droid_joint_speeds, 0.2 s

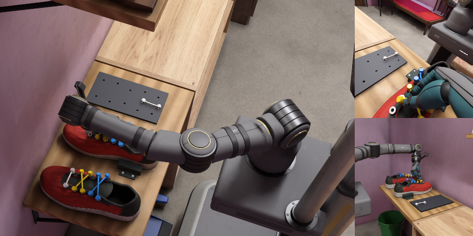R joints -49 84 -85 56 54 105 165, 530 75 102, 32 -33 -89, -93 -27 -23, 0, tips 13 34 106, 13 46 106, 5 37 58. Torso joints 458. Base. Camera 217 901 1515, 7 -54 -84, -95 -30 11

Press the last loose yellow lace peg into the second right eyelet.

[0.06, 0.02, 0.01, -0.10, -0.01, 0.08, 0.19, 1.00, 0.000, 0.000, 0.000, 0.000, 0.000, 0.000, 0.000, 0.000, 0.000, 0.000, 0.000, 0.000, 0.00]
